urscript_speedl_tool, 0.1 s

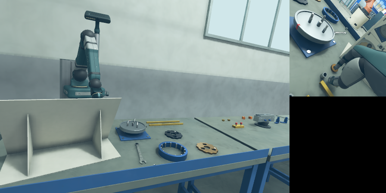R -229 340 900, 0 100 0, 59 0 -81, 16, tips 15 25 124, 16 68 125, 6 44 74. Base. Camera 404, 2 18 98, 100 -10 0

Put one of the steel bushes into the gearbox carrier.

speedl(in_tool([0.022, 0.002, 0.059, 0.00, 0.33, 0.42]), a=5)
rq_move(212)
set_thumb([0.000, 0.000, 0.000])
set_index([0.000, 0.000, 0.000])
set_middle([0.000, 0.000, 0.000])
set_base([0.000, 0.000, 0.00])
